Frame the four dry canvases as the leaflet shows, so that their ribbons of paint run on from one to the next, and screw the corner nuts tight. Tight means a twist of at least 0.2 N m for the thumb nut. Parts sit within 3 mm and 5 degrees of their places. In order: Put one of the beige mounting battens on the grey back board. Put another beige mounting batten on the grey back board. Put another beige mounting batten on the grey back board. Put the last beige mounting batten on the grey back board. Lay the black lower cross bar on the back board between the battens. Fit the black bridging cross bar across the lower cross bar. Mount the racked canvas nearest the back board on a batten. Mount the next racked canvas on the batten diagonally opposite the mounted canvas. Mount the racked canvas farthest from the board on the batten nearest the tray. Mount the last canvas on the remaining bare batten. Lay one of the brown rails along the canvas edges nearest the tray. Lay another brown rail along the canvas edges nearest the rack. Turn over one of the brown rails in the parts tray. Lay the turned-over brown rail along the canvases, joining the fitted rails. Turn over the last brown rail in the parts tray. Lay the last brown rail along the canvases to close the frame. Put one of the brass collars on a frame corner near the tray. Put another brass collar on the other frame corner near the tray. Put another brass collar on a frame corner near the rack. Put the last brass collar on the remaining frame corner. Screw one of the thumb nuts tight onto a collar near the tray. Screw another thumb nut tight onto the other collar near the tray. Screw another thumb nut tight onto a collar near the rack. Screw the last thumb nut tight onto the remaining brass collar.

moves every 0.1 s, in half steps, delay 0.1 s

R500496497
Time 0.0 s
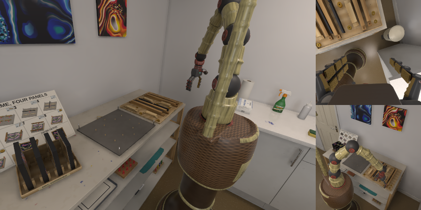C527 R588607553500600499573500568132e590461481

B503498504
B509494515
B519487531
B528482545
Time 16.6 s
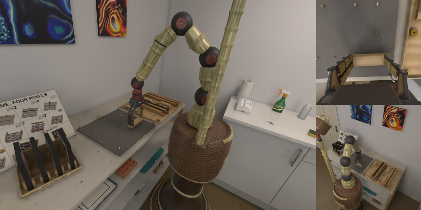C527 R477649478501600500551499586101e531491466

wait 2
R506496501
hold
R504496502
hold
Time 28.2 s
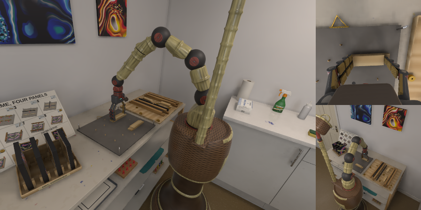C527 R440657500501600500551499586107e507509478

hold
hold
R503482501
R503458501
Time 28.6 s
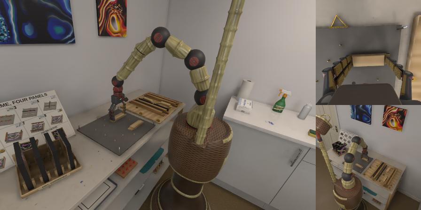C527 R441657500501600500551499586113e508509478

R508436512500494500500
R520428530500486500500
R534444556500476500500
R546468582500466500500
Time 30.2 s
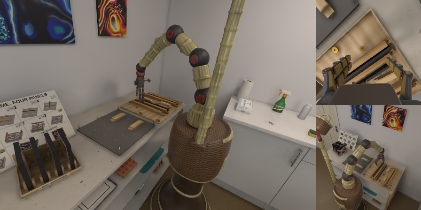C527 R475643563500600499457501590113e529504506

R555498600502456499500
R555496600502456499500
R554498594503456501500
R547504584503460501500
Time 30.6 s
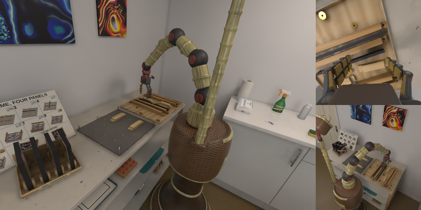C527 R486644583501600499431501573113e534508516

R536514563502470499500
R520526535502484499500
R508528512
hold
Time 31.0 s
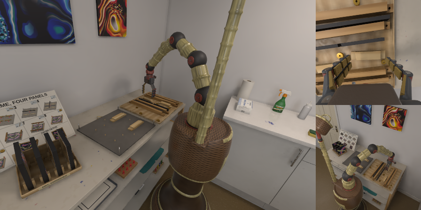C527 R492649595501600499419501559113e536514525

hold
hold
hold
R501498497
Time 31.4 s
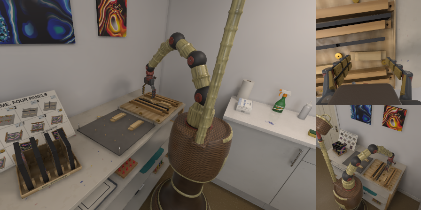C527 R492649595501600500419501559113e536514525

hold
R499498496
R499496496
R499496496
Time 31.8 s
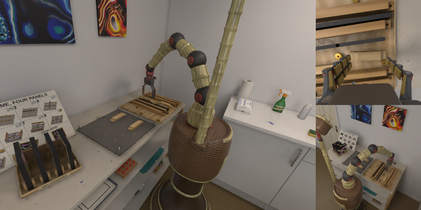C527 R492649594501600500419501559113e536514525

hold
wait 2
R502518496
R503538493499500503500
R503548493
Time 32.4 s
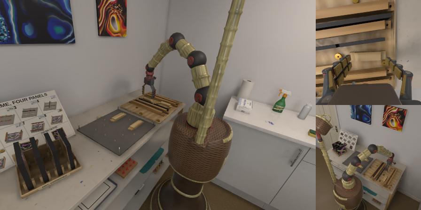C527 R492651594501600500419501559113e535516526

R501534497
R501516497
hold
R501494497
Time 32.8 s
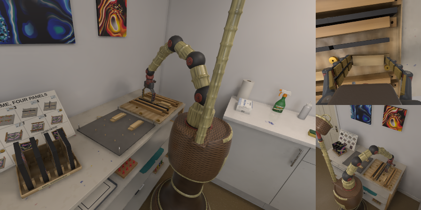C527 R492658594500600499419500559113e535518528

R501496497500500500478
hold
hold
hold
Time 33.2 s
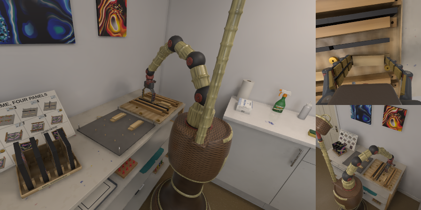C527 R492658594500600499419500559113e534519528

hold
hold
hold
hold
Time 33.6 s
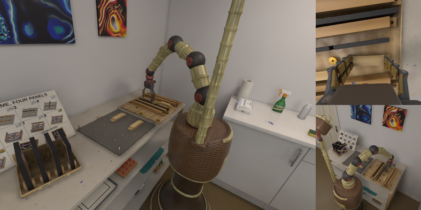C527 R492658594500600499419500559102e534519528

hold
hold
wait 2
R502494496
hold
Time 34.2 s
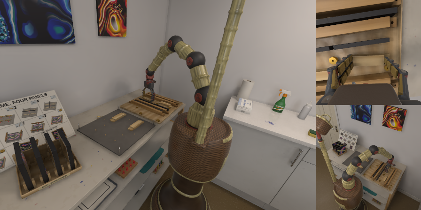C527 R492658594500600499419500559101e534519528

hold
hold
R501472497
R499444496
R493416485500504500500
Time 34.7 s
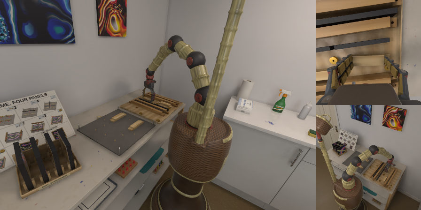C527 R492655594500600499419500559101e536516526

R485414467500508500500
R468440440500518500500
R454472415500526500500
R446496399499532498500
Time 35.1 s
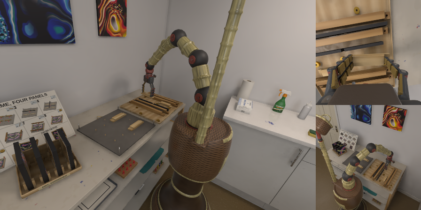C527 R488642586499600500425500566101e535507517

R443496398500532500500
R443496398498532501500
R446496399498532501500
R446496399498532501500
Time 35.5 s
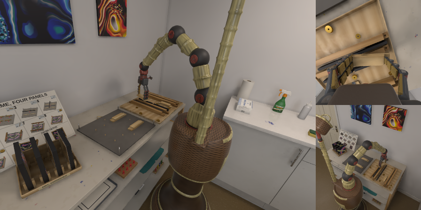C527 R478642569500600501439499579101e532504509

R446496399498530501500
R446496399498530501500
R446498399498530501500
R446498399498532501500
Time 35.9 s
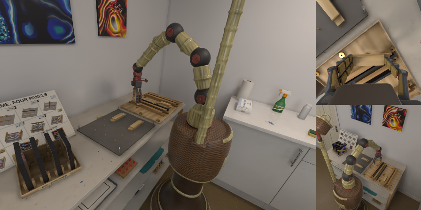C527 R465642546500600501461499592101e526501496

R445496400498532501500
R446496399498532501500
R447498401498530501500
R447498401497530502500
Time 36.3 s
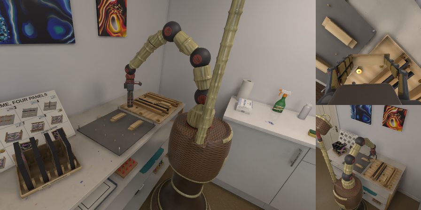C527 R454642526500600501482499598101e521501487

R447496401497532502500
R447496401498532501500
R447496401498530501500
R446496402497530499500
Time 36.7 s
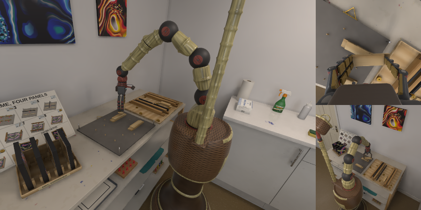C527 R443642506500600501504499600101e515502478

R447496403498532501500
R447496403498532501500
R448496402498532501500
R447496401497530502500
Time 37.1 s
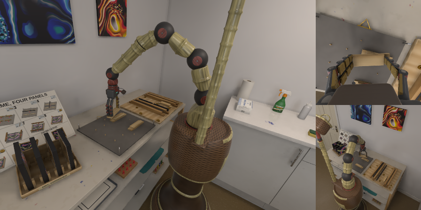C527 R432642487501600501526499596101e509504468

R448498402498530501500
R452504407498530501500
R457512419498528501500
R472526446498518501500
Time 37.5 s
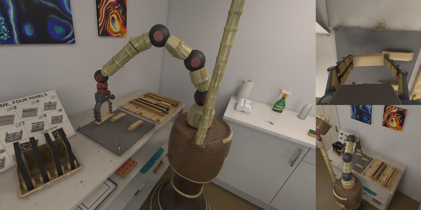C527 R421643467501600501546499589101e502509460

R489532476
R501524497
hold
hold
